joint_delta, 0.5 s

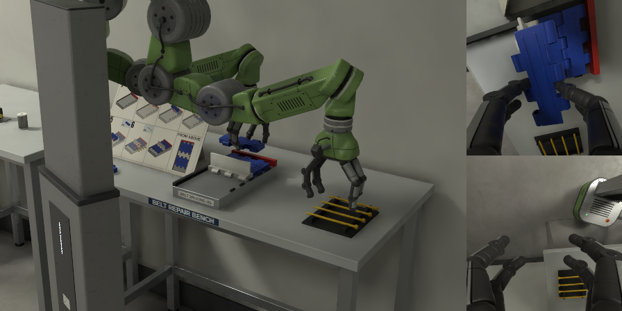R joints 70 -15 86 43 117 152 -60, 225 -592 229, 0 0 -100, -29 96 0, 87, tips 18 -59 147, 18 44 146, -18 38 146, -18 -37 147. L joints -35 -21 76 52 129 135 -14, 413 -31 151, 1 0 -100, 100 4 1, 30, tips 18 20 146, 18 -25 150, -18 -44 147, -18 59 147. Torso joints 847. Base. Camera -699 -1493 795, 55 76 -35, 81 -58 1

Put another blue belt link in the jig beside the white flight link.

R499502505495497504497499t500500500i500500499m500500500r500500500 L387354458643550432668485t500491497i500514496m500500500r500500500 T497 B500500500
